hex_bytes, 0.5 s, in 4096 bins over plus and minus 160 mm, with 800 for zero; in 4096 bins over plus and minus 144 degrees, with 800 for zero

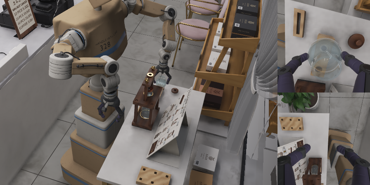R -80 1101 1060, 0 100 0, -94 0 33, 59, tips 0 -39 146, 0 37 147. L 229 1394 1705, 0 100 0, 100 0 -5, 71, tips 0 47 146, 0 -41 146. Base. Camera 1483, 3 66 75, 100 -5 0

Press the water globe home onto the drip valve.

8008008008008008008708008008008008008007F27FE5958008008008D9800800800800800800800800800
